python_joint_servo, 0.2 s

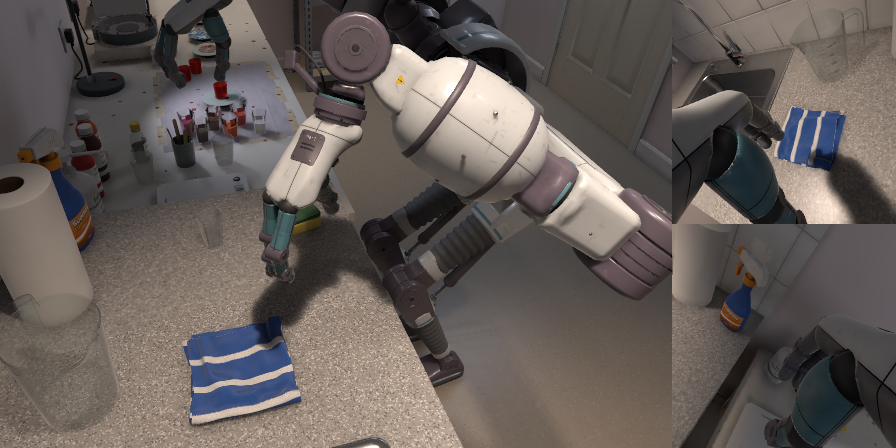R joints 153 24 -82 115 -97 97 -90, 613 88 376, 0 0 -100, 100 0 0, 52, tips 21 22 153, 29 94 155, 6 94 154. L joints 155 92 -85 122 79 -109 64, 520 542 331, -10 -10 -99, -74 -66 14, 112, tips 22 8 153, 30 -125 155, 6 -124 154. Torso joints 285. Camera 650 1127 832, -22 -75 -63, -96 28 1
right.servo_j([2.662, 0.415, -1.438, 2.010, -1.696, 1.696, -1.564])
right.gripper.move(0.052)
right.move_thumb(0.021, 0.022, 0.153)
right.move_index(0.029, 0.094, 0.155)
right.move_middle(0.006, 0.094, 0.154)
left.servo_j([2.703, 1.613, -1.479, 2.134, 1.376, -1.900, 1.124])
left.gripper.move(0.112)
left.move_thumb(0.022, 0.008, 0.153)
left.move_index(0.030, -0.125, 0.155)
left.move_middle(0.006, -0.124, 0.154)
torso.move(0.285)

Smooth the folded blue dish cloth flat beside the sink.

finish()
